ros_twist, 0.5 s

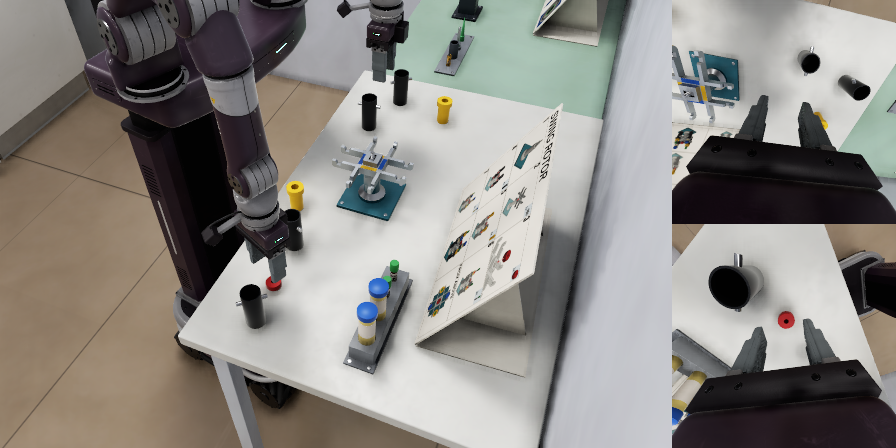R 350 -270 76, -1 0 -100, -97 25 1, 52. L 302 229 199, 0 -2 -100, -17 99 -2, 44. Base. Camera 858 -773 920, -39 56 -73, 84 55 -3

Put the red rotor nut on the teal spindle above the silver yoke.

right_twist: {linear: {x: 0.000, y: 0.010, z: -0.050}, angular: {x: 0.00, y: 0.00, z: 0.06}}
right_gripper: {position: 0.052}
left_twist: {linear: {x: -0.053, y: 0.123, z: -0.030}, angular: {x: 0.00, y: 0.00, z: 0.00}}
left_gripper: {position: 0.044}
cmd_vel: {linear: {x: 0.000, y: 0.000}, angular: {z: 0.000}}
